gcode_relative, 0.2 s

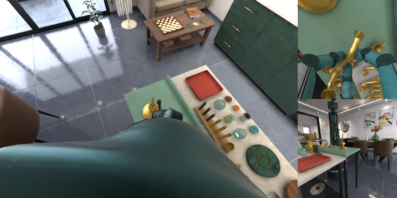R 334 -4 949, 13 -20 -97, -17 -97 17, 16, tips 0 -13 151, 15 9 152, -16 9 153. Base. Camera 91 18 1700, 44 13 -89, 28 -96 0

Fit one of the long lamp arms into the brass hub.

G91 G1 X6.2 Y24.8 Z4.2 A0.2 B-0.3 C0.1 S0.8
